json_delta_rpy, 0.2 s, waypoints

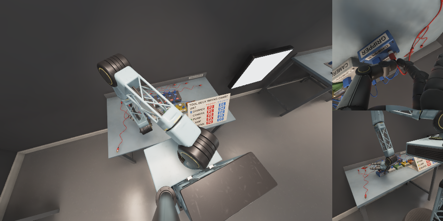R 571 177 923, 73 -3 -68, 47 75 47, 1, tips 0 11 161, 30 126 156, 0 35 179, -30 125 156. Camera 3 176 1890, 49 -21 -85, -40 -92 0

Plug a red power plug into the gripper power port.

{"arm": {"position": {"x": 0.1, "y": 0.1, "z": -2.9}, "rotation": {"roll": 0.0, "pitch": 0.1, "yaw": 0.0}, "thumb": {"thumb_x": 0.0, "thumb_y": -0.3, "thumb_z": 1.5}, "index": {"index_x": 0.0, "index_y": 0.7, "index_z": -0.7}, "middle": {"middle_x": 0.0, "middle_y": -0.2, "middle_z": 0.0}, "ring": {"ring_x": 0.0, "ring_y": 2.0, "ring_z": -2.1}}}
